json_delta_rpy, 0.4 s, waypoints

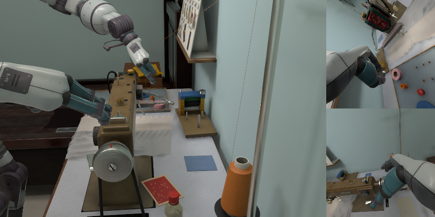R 552 -452 306, 12 70 -71, 98 -18 0, 119, tips 21 -14 152, 30 130 154, 6 130 155. L 667 225 134, 48 15 -87, -34 94 -3, 9, tips 21 -36 153, 24 -74 155, 9 -55 78. Base. Camera 750 -984 547, -3 91 -41, 100 3 -2

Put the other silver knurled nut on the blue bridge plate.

{"right": {"position": {"x": -0.1, "y": -0.3, "z": -0.1}, "rotation": {"roll": 0.1, "pitch": -0.1, "yaw": 0.0}, "thumb": {"thumb_x": -0.1, "thumb_y": 0.1, "thumb_z": 0.0}, "index": {"index_x": 0.1, "index_y": -0.1, "index_z": 0.0}, "middle": {"middle_x": -0.1, "middle_y": -0.1, "middle_z": 0.0}}, "left": {"position": {"x": 93.8, "y": -62.9, "z": 12.5}, "rotation": {"roll": -0.5, "pitch": -0.2, "yaw": -7.1}, "grip": 0.00, "thumb": {"thumb_x": 1.5, "thumb_y": -13.7, "thumb_z": -3.3}, "index": {"index_x": 2.0, "index_y": 13.8, "index_z": -4.4}, "middle": {"middle_x": 0.0, "middle_y": -0.1, "middle_z": 0.0}}}
